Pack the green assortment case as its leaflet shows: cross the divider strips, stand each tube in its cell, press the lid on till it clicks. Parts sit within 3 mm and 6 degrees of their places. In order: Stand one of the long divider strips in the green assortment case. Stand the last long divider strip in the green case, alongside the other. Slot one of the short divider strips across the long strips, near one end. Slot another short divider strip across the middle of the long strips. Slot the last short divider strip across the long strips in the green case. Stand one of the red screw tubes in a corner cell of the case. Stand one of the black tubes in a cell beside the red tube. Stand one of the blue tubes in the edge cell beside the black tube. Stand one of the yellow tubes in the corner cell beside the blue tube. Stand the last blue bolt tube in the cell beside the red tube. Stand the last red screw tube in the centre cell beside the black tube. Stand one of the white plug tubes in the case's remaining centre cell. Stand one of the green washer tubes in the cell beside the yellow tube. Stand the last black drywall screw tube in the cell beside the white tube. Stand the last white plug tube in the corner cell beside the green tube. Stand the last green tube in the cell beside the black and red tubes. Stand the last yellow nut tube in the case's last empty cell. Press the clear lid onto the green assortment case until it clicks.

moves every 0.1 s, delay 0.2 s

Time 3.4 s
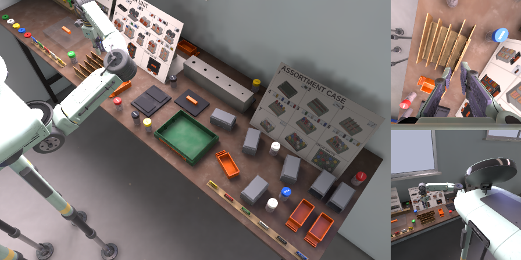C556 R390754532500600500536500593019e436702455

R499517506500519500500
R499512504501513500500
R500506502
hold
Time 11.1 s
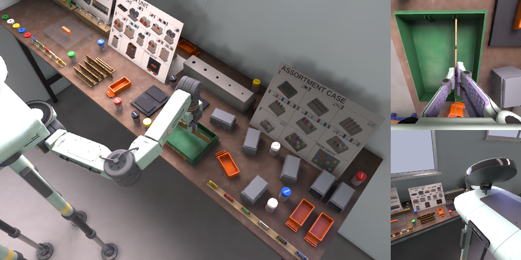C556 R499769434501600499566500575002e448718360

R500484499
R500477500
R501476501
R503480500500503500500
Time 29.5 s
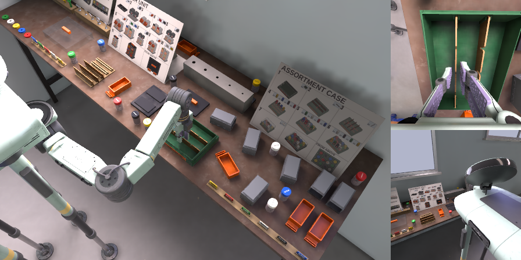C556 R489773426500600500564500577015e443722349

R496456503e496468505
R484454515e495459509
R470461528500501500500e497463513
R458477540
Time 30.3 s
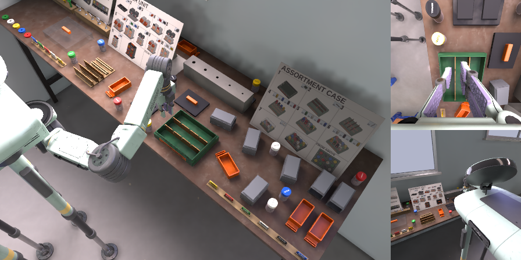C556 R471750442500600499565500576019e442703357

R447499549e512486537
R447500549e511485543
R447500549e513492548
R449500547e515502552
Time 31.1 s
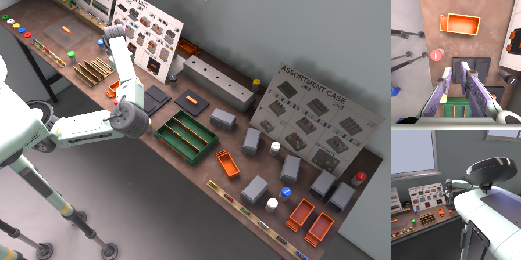C556 R427749481500600499565500576019e453698392

R448500549e492502567
R449500547
R446499548e480501566
R446501548e477510567
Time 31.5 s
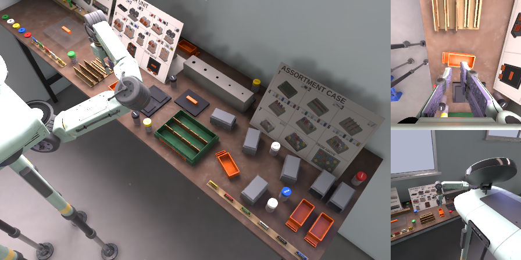C556 R406749500500600499565501576019e452699419

R448505546e473510562
R456518539
R467530529
R481533519
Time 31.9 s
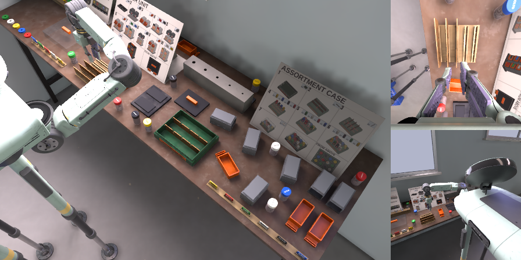C556 R384750518500600499565501576019e441700446

R492526510
R499515504
hold
R501501500
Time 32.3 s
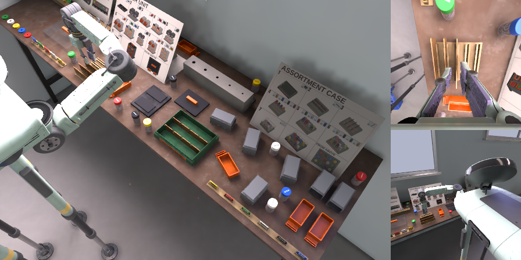C556 R376762525500600499565501576019e435705457

hold
R501502499
R503508498
R504516497
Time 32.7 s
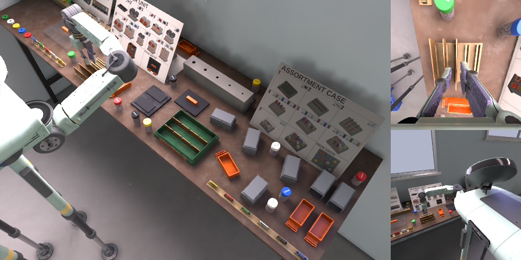C556 R376763525500600500565500576019e435706457

R503521498
R502523499500501500481
R501520499
R500514500
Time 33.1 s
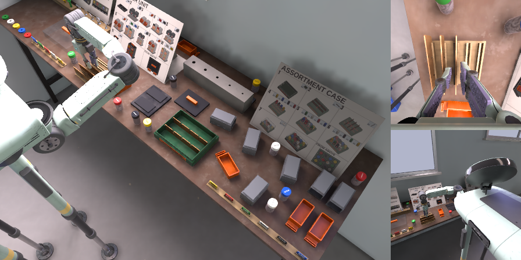C556 R377769524500600500565500576019e437708457

hold
R500502500
hold
hold
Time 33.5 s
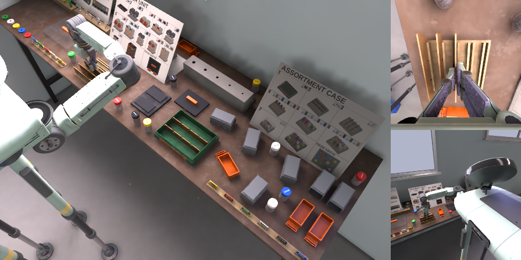C556 R377774524500600500566500575002e438711457

hold
R500494500
R500486500
R500479500
R500475499
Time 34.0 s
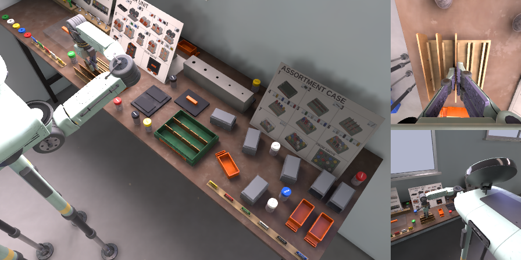C556 R377774524500600500566500576002e438711457

R501472500
R501470500
R500475501
R500481500
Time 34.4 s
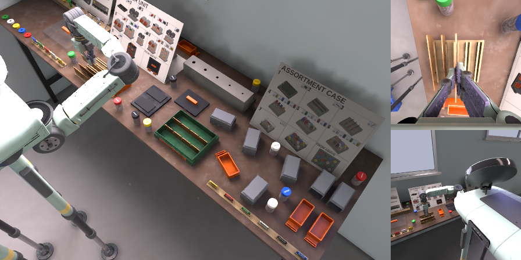C556 R378764524500600500566500575002e437706456

R500491500
hold
hold
hold
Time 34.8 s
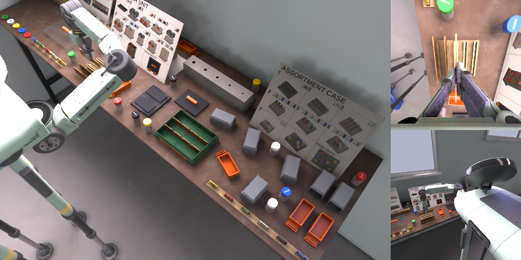C556 R378756524500600500566500575002e436703455

R506495495500502500500
R514489488500505500500
R527487479501510500500
R537490471500513500500
R546494464499516500500
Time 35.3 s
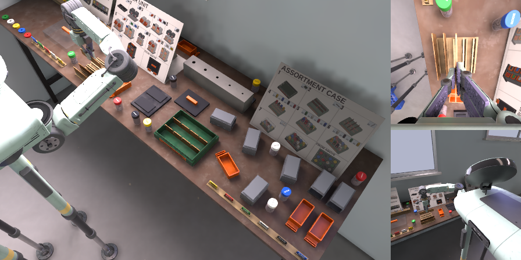C556 R380754522500600500568500573002e437701453

R550497459499517500500
R550499457499517500500
R550499458499517500500
R552500460499518500500
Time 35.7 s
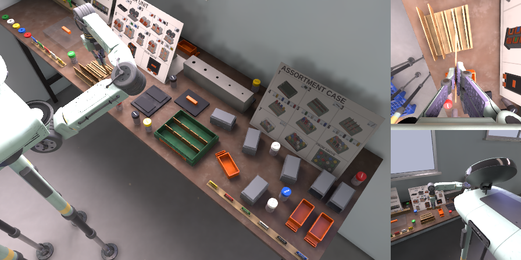C556 R398751509500600501582500557002e447699433

R554501460499518500500
R553501461499517500500
R553500459500518500500
R552500459500518500500
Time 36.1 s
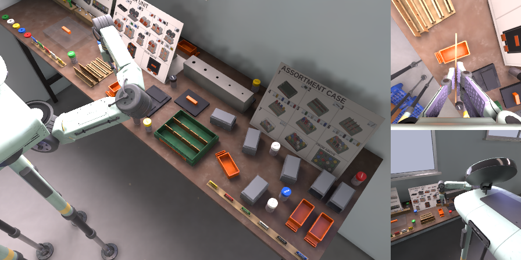C556 R419751492500600500593500536002e454700409

R552500459499518499500
R553499459499518499500
R552499459499517500500
R553499458500517500500
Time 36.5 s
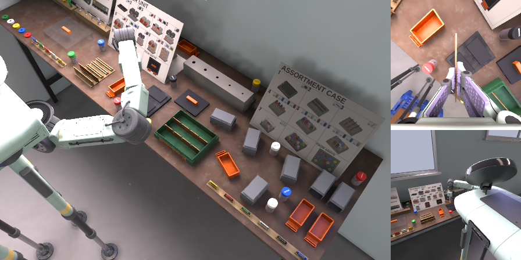C556 R441751476500600501599500511002e453703387

R551500459500517500500
R552500458499518499500
R551499459499518499500
R552499458499518499500e492506479
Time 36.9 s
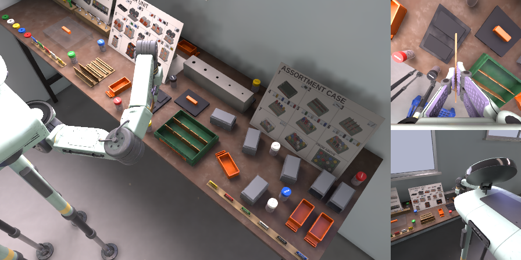C556 R463750459499600501599501486002e450705370

R552500459500517499500
R552502459500517500500
R550504460499517500500
R543514465499517499500
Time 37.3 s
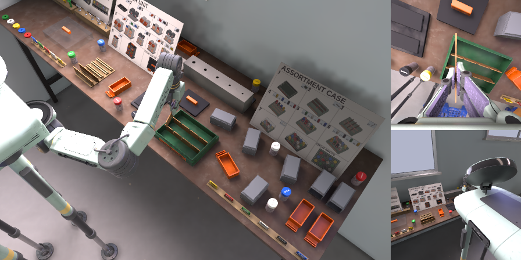C556 R484750442500600501592501462002e447707362

R535524473499516499500
R524527482500512499500
R513521491500507499500
R505512497
